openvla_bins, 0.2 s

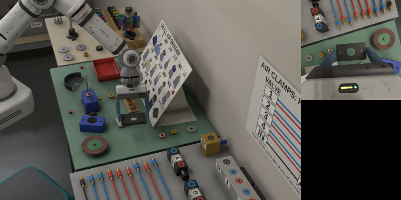R -65 61 1562, 6 97 23, -99 8 -10, 96. Base. Camera 1128, 1 -79 -62

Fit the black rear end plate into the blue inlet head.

109 97 128 128 154 149 192 128 128 128
